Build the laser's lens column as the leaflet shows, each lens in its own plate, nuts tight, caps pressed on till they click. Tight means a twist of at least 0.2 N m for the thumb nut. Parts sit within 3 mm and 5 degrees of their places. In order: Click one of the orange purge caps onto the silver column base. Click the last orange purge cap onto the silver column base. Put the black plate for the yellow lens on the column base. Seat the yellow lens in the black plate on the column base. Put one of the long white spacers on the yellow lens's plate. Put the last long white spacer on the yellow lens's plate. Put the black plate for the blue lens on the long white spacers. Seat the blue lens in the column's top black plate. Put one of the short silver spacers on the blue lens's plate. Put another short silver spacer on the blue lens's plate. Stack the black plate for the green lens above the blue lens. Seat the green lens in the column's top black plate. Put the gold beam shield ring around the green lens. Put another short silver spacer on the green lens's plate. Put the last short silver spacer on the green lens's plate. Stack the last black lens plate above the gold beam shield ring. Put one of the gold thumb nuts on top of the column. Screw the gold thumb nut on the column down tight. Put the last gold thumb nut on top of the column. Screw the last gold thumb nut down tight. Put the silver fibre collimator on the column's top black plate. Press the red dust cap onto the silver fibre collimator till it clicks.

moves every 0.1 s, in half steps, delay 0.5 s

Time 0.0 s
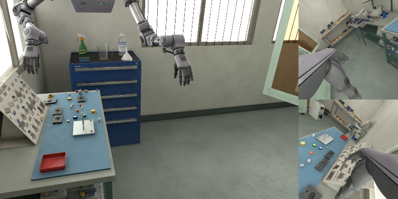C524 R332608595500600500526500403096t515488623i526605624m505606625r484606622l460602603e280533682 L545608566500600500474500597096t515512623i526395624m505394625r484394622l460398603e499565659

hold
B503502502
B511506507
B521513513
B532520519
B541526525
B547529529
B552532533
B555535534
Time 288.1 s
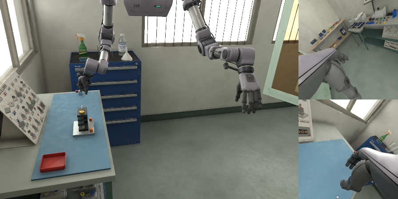C524 R396648612500600500437500578043t515518624i523576625m505576626r489540566l473538559e427565667 L605607486500600500499500600096t515512623i526395624m505394625r484394622l460398603e585564588

R475520608500504500500
R475520600
R481518590500504500500
R486512565
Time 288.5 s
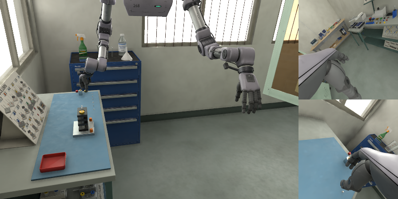C524 R391652635500600500440500580043t515518624i523576625m505576626r489540566l473538559e422555679 L605607486500600500499500600096t515512623i526395624m505394625r484394622l460398603e585564588

R493504530
hold
hold
R500500500
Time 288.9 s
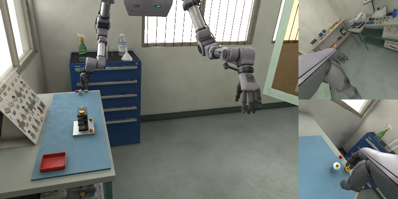C524 R386658659500600500442501582043t515518624i523576625m505576626r489540566l473538559e419547686 L605607486500600500499500600096t515512623i526395624m505394625r484394622l460398603e585564588

hold
hold
R498524504
R495544508
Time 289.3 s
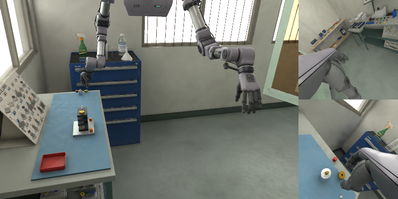C524 R385658663500600500443500582043t515518624i523576625m505576626r489540566l473538559e419545687 L605607486500600500499500600096t515512623i526395624m505394625r484394622l460398603e585564588

R497550507
R496540505
R499524503
hold
hold
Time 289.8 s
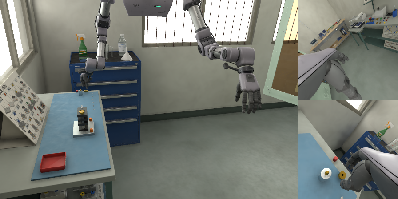C524 R384664663500600500443500582043t515518624i523576625m505576626r489540566l473538559e420548684 L605607486500600500499500600096t515512623i526395624m505394625r484394622l460398603e585564588

hold
Rt500503500i500497500m500496499
Rt500505500i500496500m500494499
Rm500495500
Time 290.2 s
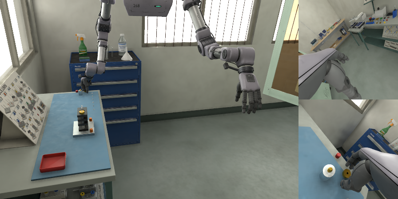C524 R384668664500600500443500582043t515518624i523576625m505576626r489540566l473538559e422552681 L605607486500600500499500600096t515512623i526395624m505394625r484394622l460398603e585564588

Rt500504500i500496500m500496500
Rt500504500i500496500m500496500
Ri500496500m500495500
Rt500504500i500496500m500495500
Rt500504500i500496500m500496500
Rt500504500i500496500m500495500
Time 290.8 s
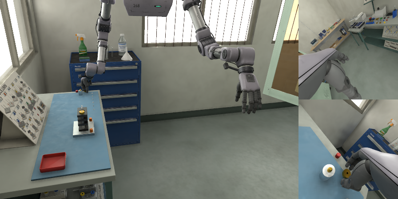C524 R384668664500600500443500582033t515523624i523571625m505570625r489540566l473538559e422552681 L605607486500600500499500600096t515512623i526395624m505394625r484394622l460398603e585564588

Rt500499500i500496500m500495500
Ri500496500m500501500
Rt500502499i500501500m500499499
Rt500510498i500499499m500497498r500500499l500500499
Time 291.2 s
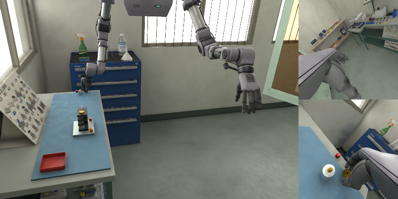C524 R384668664500600500443500582024t515527624i522566625m505565625r489540566l473538559e422552681 L605607486500600500499500600096t515512623i526395624m505394625r484394622l460398603e585564588

Rt501515497i500497499m500493498r500500497l500500497
Rt501511498m500494498
Rt501511498i500494499m500493498r500500497
Rr500500497l500500498
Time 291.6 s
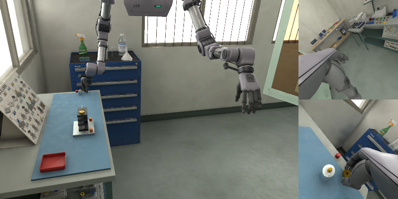C524 R384668664500600500443500582023t515526624i522564625m505563625r489540566l473538559e422552681 L605607486500600500499500600096t515512623i526395624m505394625r484394622l460398603e585564588

Rm500493497l500500498
Rt501511497r500500497l500500498
Rr500501497l500501498
hold
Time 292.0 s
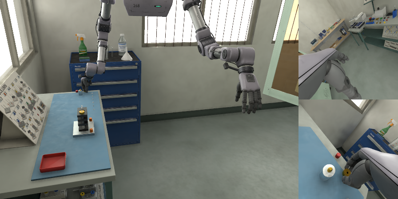C524 R384668664500600500443500582020t515529624i522564625m505563625r489540562l473538556e422552681 L605607486500600500499500600096t515512623i526395624m505394625r484394622l460398603e585564588

Rr500501498l500501498
R500494500
R500484500r500501498l500501498
R499472498500492500500
